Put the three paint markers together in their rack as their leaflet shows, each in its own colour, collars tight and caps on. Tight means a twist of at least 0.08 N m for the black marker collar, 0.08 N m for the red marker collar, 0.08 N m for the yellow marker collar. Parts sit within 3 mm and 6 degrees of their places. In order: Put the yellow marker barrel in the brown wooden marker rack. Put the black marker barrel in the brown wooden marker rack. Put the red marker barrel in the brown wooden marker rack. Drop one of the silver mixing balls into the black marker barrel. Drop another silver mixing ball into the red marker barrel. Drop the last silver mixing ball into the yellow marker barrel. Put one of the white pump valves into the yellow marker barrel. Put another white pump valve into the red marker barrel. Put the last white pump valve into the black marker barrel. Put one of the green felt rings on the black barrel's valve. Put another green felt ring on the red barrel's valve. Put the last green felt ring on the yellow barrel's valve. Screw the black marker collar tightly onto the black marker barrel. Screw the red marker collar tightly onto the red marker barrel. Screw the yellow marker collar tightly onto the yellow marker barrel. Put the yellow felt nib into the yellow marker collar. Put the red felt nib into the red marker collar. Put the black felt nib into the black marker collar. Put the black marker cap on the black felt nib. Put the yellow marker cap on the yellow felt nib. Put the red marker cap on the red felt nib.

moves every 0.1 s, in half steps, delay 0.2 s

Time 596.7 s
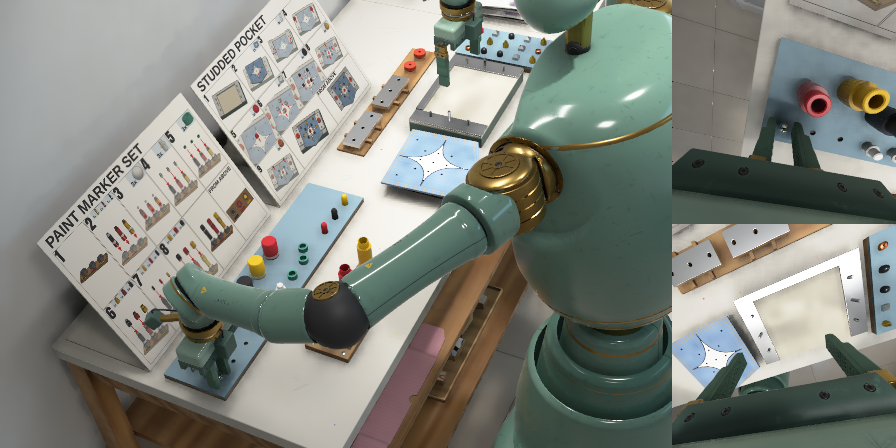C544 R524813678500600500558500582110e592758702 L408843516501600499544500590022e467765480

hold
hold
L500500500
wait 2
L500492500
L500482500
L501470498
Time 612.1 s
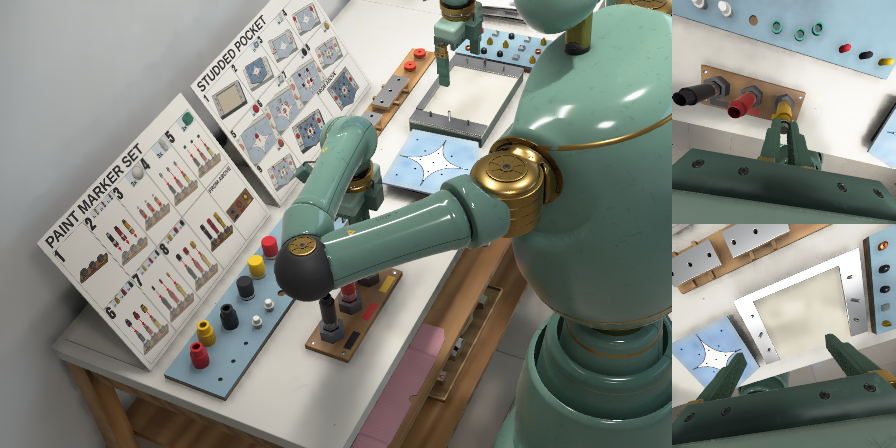C544 R524813678500600500558500582110e592758703 L472817567501600499543500590011e457759497

L501504498
hold
L500504500
hold
hold
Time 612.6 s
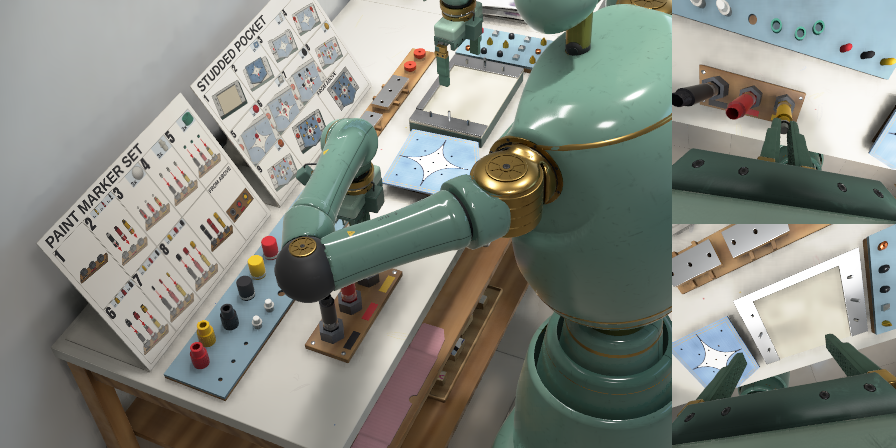C544 R524813678500600500558500582110e592758703 L472818568501600500543500590011e457760496

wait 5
L501502498
L501500498
L501498498
L503496499
L502494501
hold
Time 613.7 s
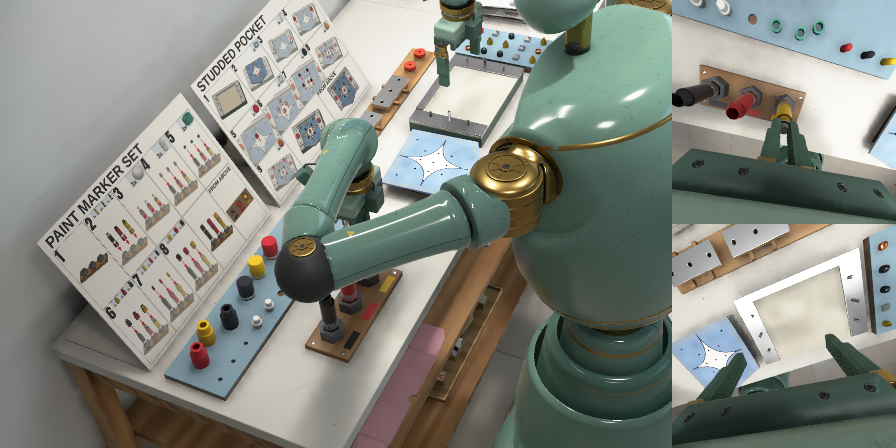C544 R524813678500600500558500582110e592758703 L472817567501600499543500590011e457759496

hold
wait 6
L501502498
L501504498
L500506500
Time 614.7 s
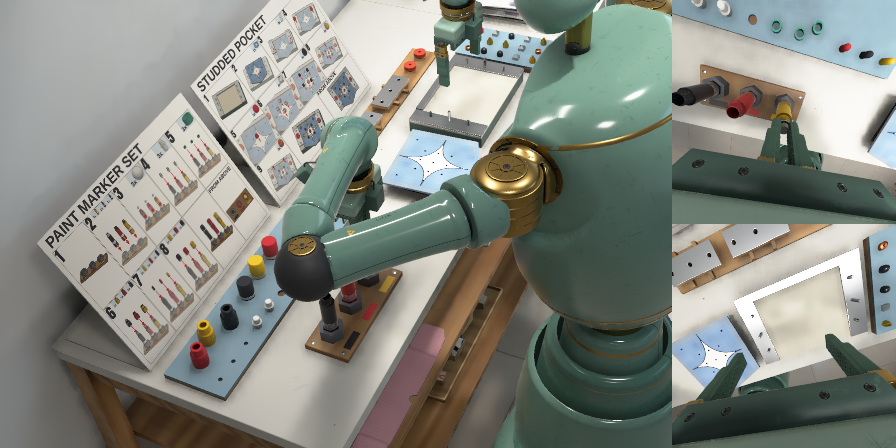C544 R524813678500600500558500582110e592758703 L472817568501600499543500590011e457759497

L500506500
L500508500
L500510500
L501512498
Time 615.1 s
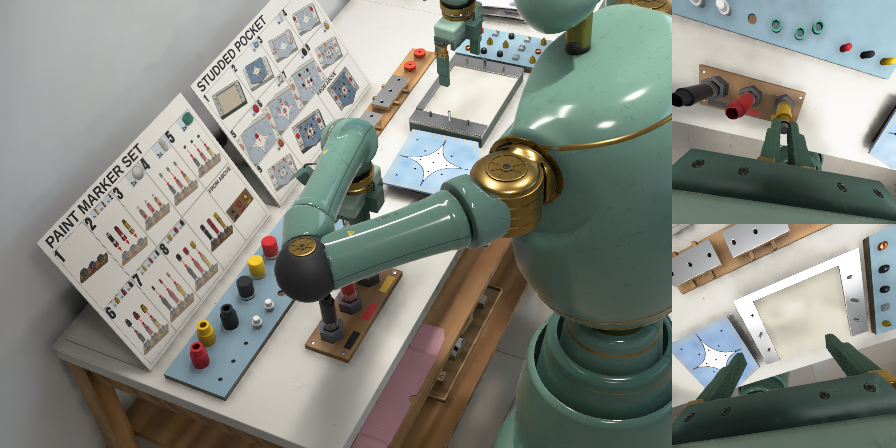C544 R524813678500600500558500582110e592758702 L472818568501600499543500590011e457760497

hold
hold
hold
hold
L501514498
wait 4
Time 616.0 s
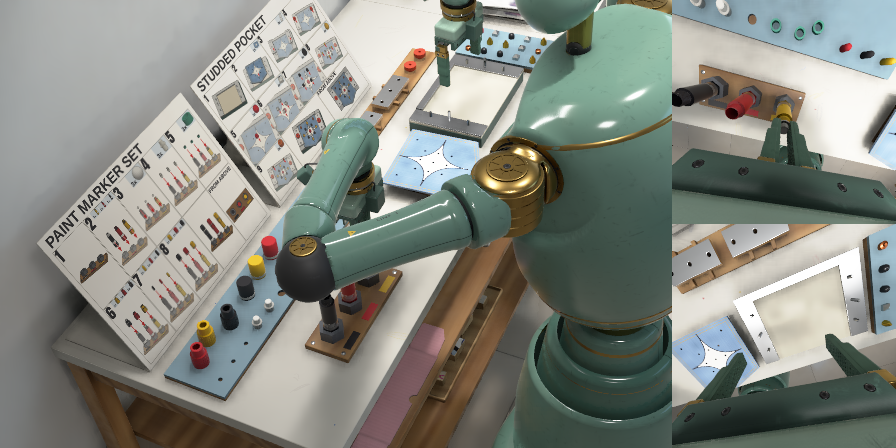C544 R524813678500600500558500582110e592758703 L472818568500600500543500590011e457760497

L501510498
L501506498
L501502498
L500500500
L500498500
L501496498
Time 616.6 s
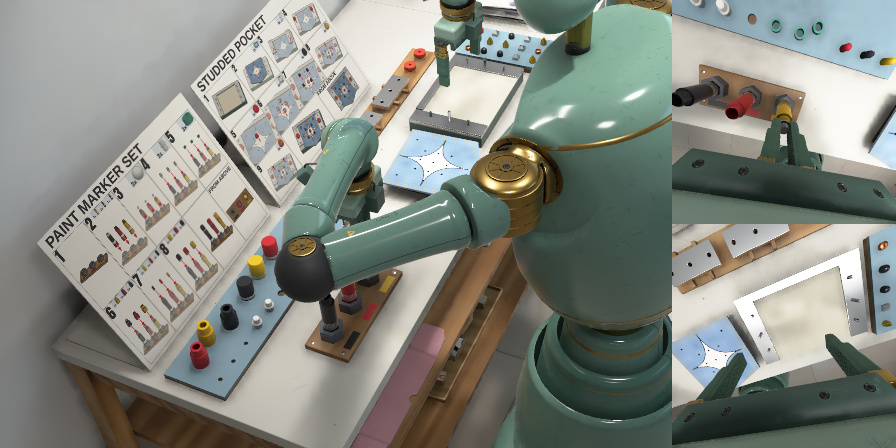C544 R524813678500600500558500582110e592758703 L472818567500600499543500590011e457760497

L501494498
hold
hold
hold
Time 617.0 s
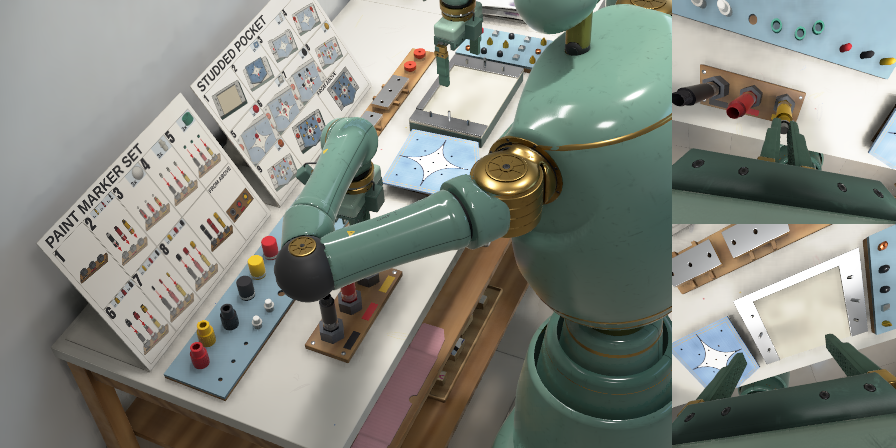C544 R524813678500600500558500582110e592758703 L472817567501600499543500590011e457759497

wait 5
L500502500
hold
L500502500
L503502499
